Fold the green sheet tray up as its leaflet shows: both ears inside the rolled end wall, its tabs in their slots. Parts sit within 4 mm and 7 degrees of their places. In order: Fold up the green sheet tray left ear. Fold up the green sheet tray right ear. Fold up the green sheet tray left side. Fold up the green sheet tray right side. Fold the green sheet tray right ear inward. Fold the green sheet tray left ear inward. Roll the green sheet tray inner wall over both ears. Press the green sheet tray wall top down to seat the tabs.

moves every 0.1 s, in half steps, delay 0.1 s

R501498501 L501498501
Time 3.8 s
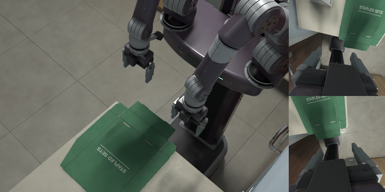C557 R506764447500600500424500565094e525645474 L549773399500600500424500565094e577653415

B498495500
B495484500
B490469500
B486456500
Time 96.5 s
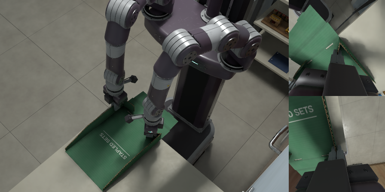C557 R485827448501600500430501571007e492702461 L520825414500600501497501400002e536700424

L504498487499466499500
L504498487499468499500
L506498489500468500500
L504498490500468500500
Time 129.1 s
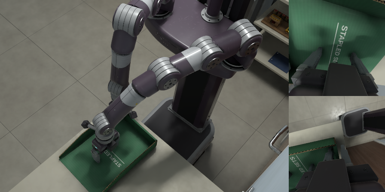C557 R494827440509599509570487570027e497704454 L477833399500600500433500426094e526735425

R500498500497500503500
R501498499493500507500
R501496499490500510500
R500496497489500511500
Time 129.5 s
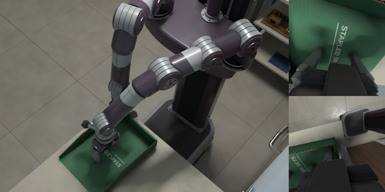C557 R494827440507600507571490570027e497704454 L477833399500600500433500426094e526735425

R499496499490500513500
R501496499490500510500
R503496497
hold
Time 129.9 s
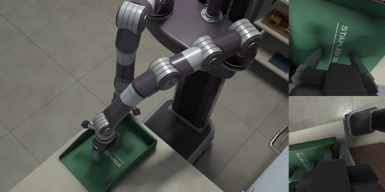C557 R493827439499600500571501571027e499701454 L477833399500600500433500426094e526735425

R501500499
hold
hold
hold
R501494501500500500509
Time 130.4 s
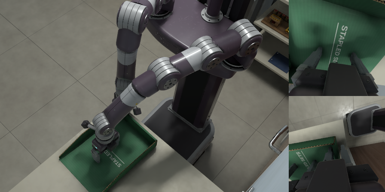C557 R494827439498600499571502571027e500701454 L477833399500600500433500426094e526735425

R501490501
R500486500
R500484500
R500484500
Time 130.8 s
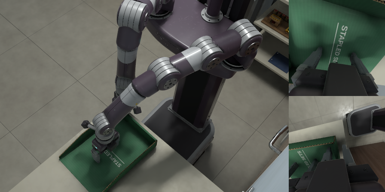C557 R494824439498600499571502571036e500699455 L477833399500600500433500426094e526735425

R501482499
R501480499
R501480499
R503478497
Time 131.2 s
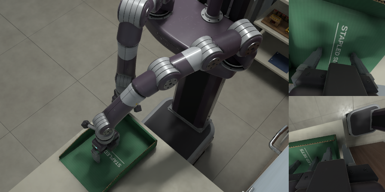C557 R494820439498600499571502571036e501696456 L477833399500600500433500426094e526735425

R503476494
R501482493
R500488492
R499492487
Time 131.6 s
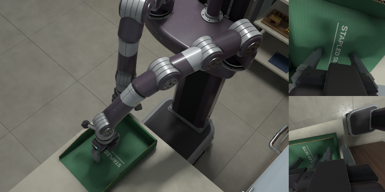C557 R494817438498600499571502571036e502693457 L477833399500600500433500426094e526735425

R497496486
R496500484
R493500484
R493500484
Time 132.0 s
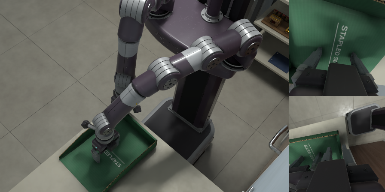C557 R493816435499600499571502571036e502693457 L477833399500600500433500426094e526735425

R493498487
R496498493
hold
R501500499
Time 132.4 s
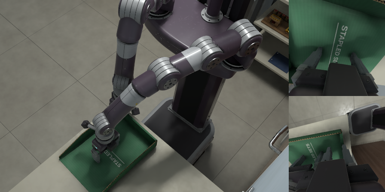C557 R492816433499600499571502571036e501694457 L477833399500600500433500426094e526735425

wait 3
R500502500
R500504500
R500506500
R501506501
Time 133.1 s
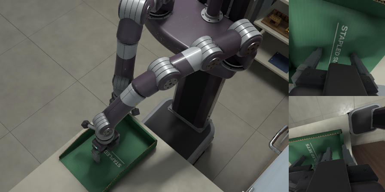C557 R492817433499600499571502571036e501695457 L477833399500600500433500426094e526735425

R503508500
R501508499
R501508499
R500508500
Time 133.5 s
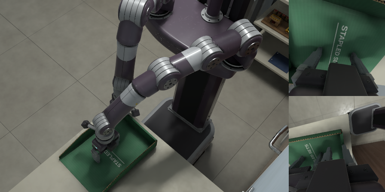C557 R492818433499600499571502571036e501696456 L477833399500600500433500426094e526735425

R500510500
R500512500
hold
hold
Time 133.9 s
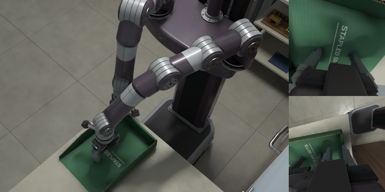C557 R492819433499600499571501571036e501696456 L477833399500600500433500426094e526735425

R500514500
R500516500
R500518500
R500522500
hold
R499524499
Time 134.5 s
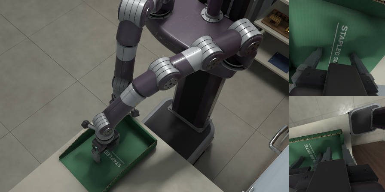C557 R492819433499600499571501571036e500696456 L477833399500600500433500426094e526735425

hold
hold
hold
hold
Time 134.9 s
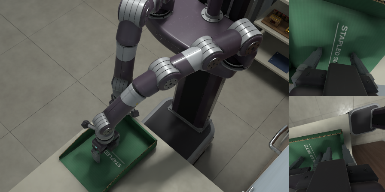C557 R492819433500600500571500571036e500697456 L477833399500600500433500426094e526735425

hold
hold
Re506522497
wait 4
R500520500
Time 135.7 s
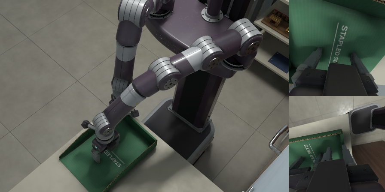C557 R492819433500600500571500571036e500697456 L477833399500600500433500426094e526735425

R500514500
R501508499
R503502500499502501500
R503496500500502500500
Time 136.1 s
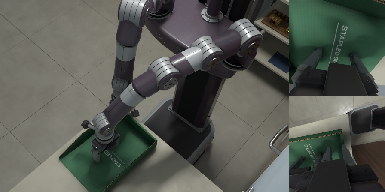C557 R492819433499600500571501571035e501696456 L477833399500600500433500426094e526735425

R504492499
R507490499501500499500
R510492501
R514496500503500497500
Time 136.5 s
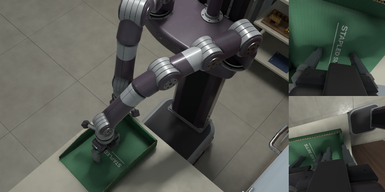C557 R493817433500600501571499570036e501695456 L477833399500600500433500426094e526735425

R520498500503500497500
R524498499504500496500
R524498499504500496500
R521502496504500496500
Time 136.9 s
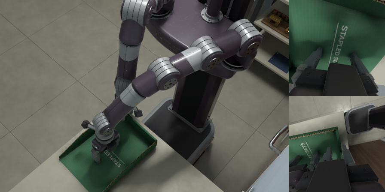C557 R496817433502600503571497570036e503695456 L477833399500600500433500426094e526735425

R518506496504500496500
R514512497504500496500
R511516497504500496500
R511520497504500496500
